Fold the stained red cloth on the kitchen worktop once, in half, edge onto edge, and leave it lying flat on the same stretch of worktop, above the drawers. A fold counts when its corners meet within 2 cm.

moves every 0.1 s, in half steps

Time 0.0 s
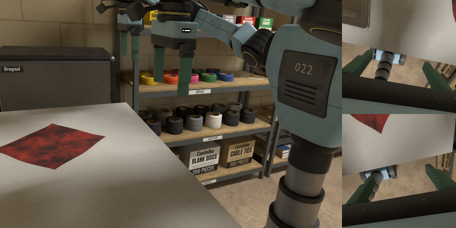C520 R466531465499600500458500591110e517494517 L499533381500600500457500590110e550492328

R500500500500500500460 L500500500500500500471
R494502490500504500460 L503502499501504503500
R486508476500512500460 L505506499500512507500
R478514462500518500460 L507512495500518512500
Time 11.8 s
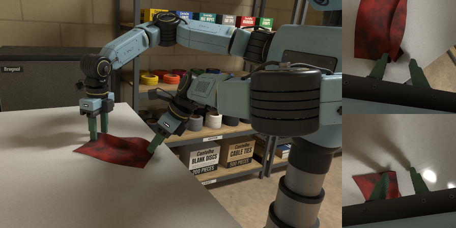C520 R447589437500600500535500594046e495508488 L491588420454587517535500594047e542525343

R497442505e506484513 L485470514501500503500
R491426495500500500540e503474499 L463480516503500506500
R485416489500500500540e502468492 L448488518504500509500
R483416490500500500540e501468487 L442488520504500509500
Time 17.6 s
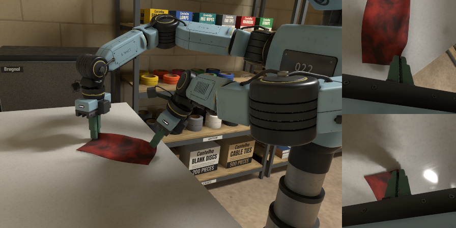C520 R445589433500600500536500593003e494510485 L490587421455587517535500594003e542529343

hold
hold
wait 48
R498478499 L501480498
R497454498 L500456493
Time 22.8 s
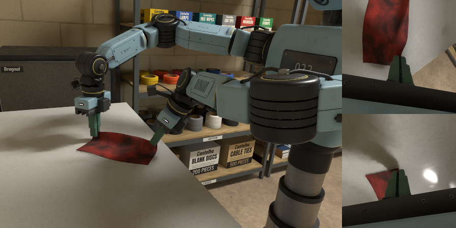C520 R445588433500600500535500593003e494510485 L490586421455587517535500594003e542528343

R492430491 L497430482
R488416481 L494418466
R480416463 L487416446
R474424446 L481424429
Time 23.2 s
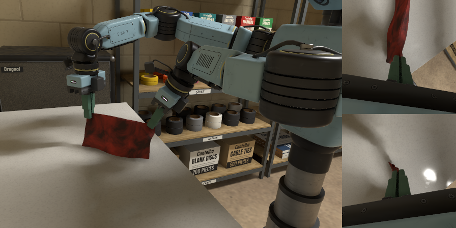C520 R441569428500600500535500594003e494503482 L488567412454587518535500593003e543519336

R468438431 L473438415
R464454422 L468454410e519484442
R468474424e494500398 L470474416e519496446
R472488436 L475488428e518500457
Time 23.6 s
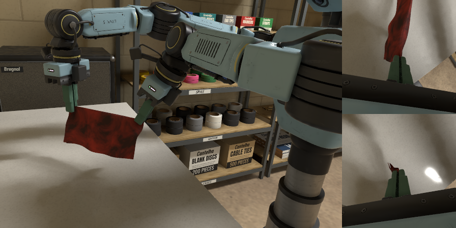C520 R435560411500600500535500594003e492502462 L481558394454587518536500593003e547515323

R479494456 L482494451e510502474
R488502477 L492502474e507504488
L496504491
hold
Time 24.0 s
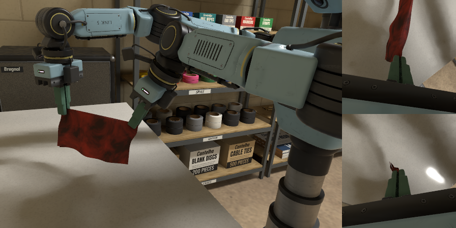C520 R433560406500600500535500594003e492504452 L479558388454587518536500593003e549515319

R496496502
L503502499
hold
R496502502
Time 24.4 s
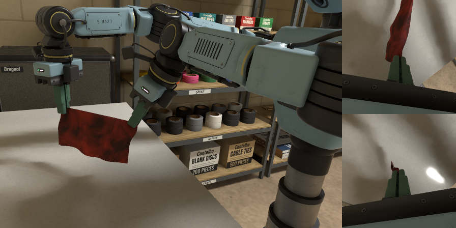C520 R433560406500600500535500594003e492504452 L479558388454587518536500593003e549515319

hold
hold
hold
hold
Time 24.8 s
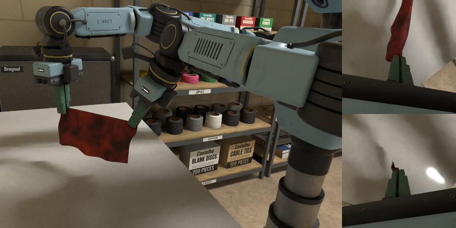C520 R433560406500600500535500594003e492504452 L479558388454587518536500593003e549515319

hold
hold
hold
hold
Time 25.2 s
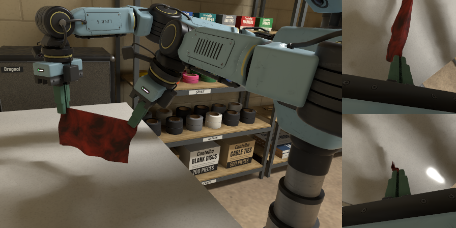C520 R433560406500600500535500594003e492504452 L479558388454587518536500593003e549515319

hold
hold
hold
R511500529 L510502531
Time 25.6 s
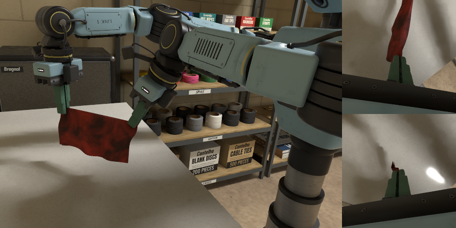C520 R433560406500600500535500594003e492504452 L479558389454587518535500594003e549515319

R524498558 L518504561
R535498584 L527504589
R541502597 L532506597
R542504600 L535510599
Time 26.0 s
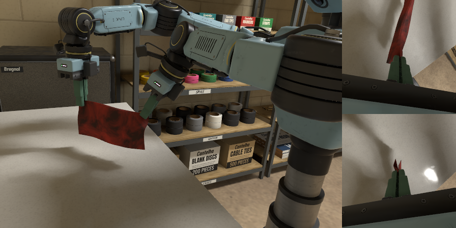C520 R440559422499600500535500594003e493499474 L484559405454587517535500594003e545514329

R540508599 L538512598
R536516594 L537518593
R530524584 L535528580
R520532562 L527538557
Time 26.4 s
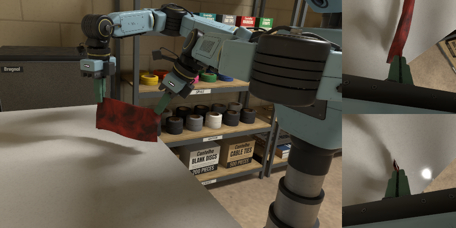C520 R448563444499600500535500593003e499501495 L493564426454587517535500594003e541515344

R510538538e513510530 L520542534
R499540509501500498500 L508540507
R490536485 L498538483
R480532459 L486530455
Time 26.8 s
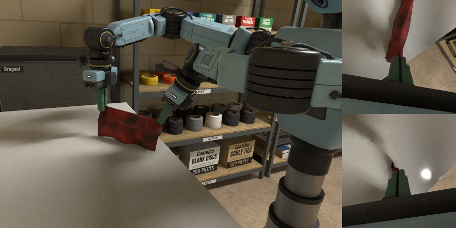C520 R447572444500600500535500594003e500503497 L494572426454587517535500594003e541519347

R473528438 L477524436
R469526422 L471522421
R467528417 L470522416
R466532418 L469526413
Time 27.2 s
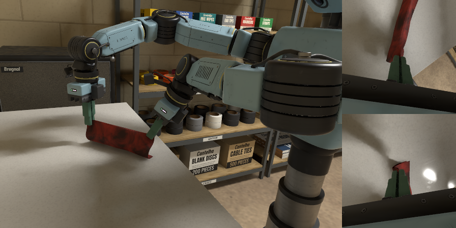C520 R441578428501600500535500594003e494506481 L487577410454587518536500593003e543521335

R469536422 L470532416
R470538427 L472534424
R472538436 L475534430
R479534449 L482530443
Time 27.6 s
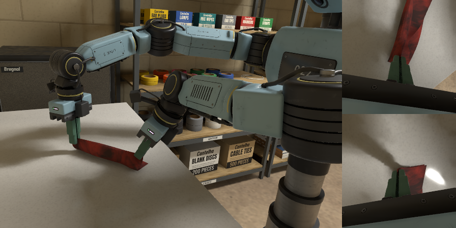C520 R435586413501600500535500594003e490514462 L482584395454587518535500593003e547525325

R486528464 L488524461
R491516483 L494514478
hold
hold
L502502497
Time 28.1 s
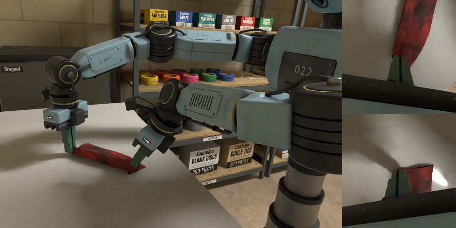C520 R434589409501600500535500594003e491518455 L480586392454587518536500593003e548527322

R496500502499500502540
R496502495499500502540
R494504487502500501540
R491508472502500501528
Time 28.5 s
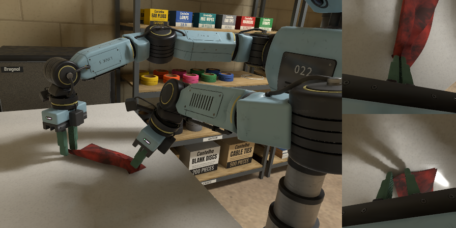C520 R433589407500600500535500594033e491519452 L480587391454587518535500594003e548527322

R487510463
R486508464
R488500468
R495482476500500500500
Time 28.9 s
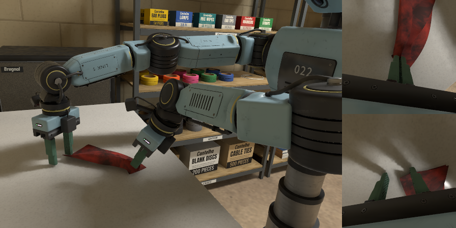C520 R431591400500600500535500594046e494524438 L480587391455587517535500594003e548527322

R501462487499500497500
R517448498496500491500
R541448505494500483500
R559456513491500476500
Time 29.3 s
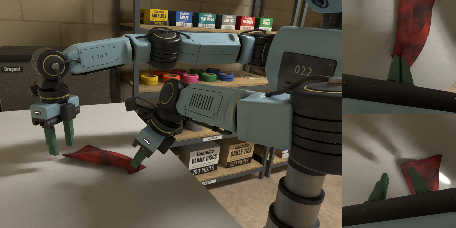C520 R435581399507600498535500594046e493518441 L480587391455587517535500594003e548526322

R570470515489502471500
R577482514488502468500e491482571
R581492516487500467500e492490569 Le500508500
R582500517487500467500
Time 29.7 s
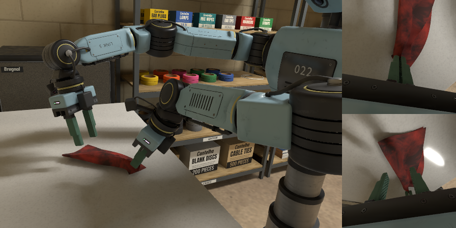C520 R451576402528595489535500594046e491514457 L481587391455587517535500593003e548527322

R584510518487500467500
R581516516488500468500
R574520515488500468500
R563526511491500472500
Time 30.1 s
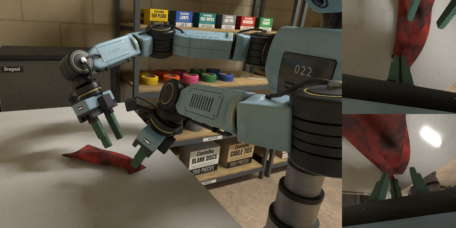C520 R468579405549585481535500594046e491518469 L481587391455587517535500594003e548527321

R550528510492500477500
R529516505
R510506503
hold
